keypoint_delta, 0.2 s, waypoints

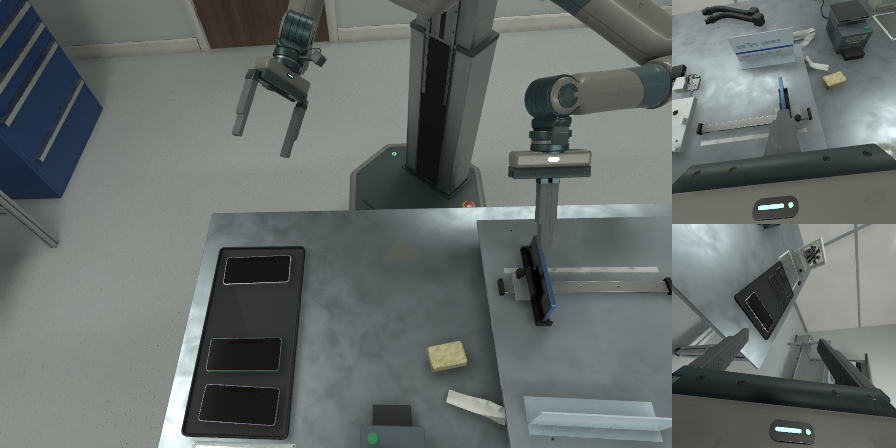R -233 711 701, -33 47 -82, -55 -80 -24, 128. L 314 764 447, -3 71 -70, -100 0 5, 0. Camera 929, -9 83 55, 99 10 0

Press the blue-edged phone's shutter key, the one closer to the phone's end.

R500500500 L500510500496499499505499499
